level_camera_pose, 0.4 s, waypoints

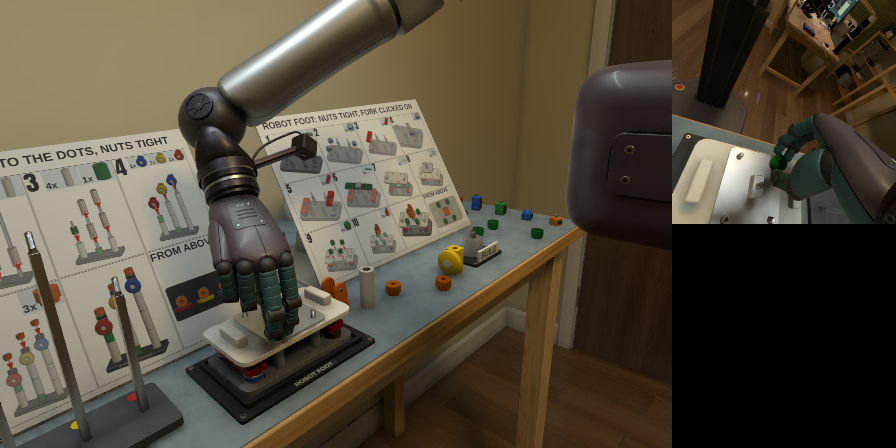R -83 251 440, 0 100 0, 43 0 -90, 17, tips 15 31 124, 24 64 125, 6 63 125, -10 43 56, -22 42 51. Base. Camera 329, -2 31 95, 100 6 0
R479563360500600500543500410017t500500500i500500500m500500500r500500500l500500500 B500500500

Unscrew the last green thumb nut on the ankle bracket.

R479561360500600500462500407030t500494500i499506500m500506500r500496505l500498504
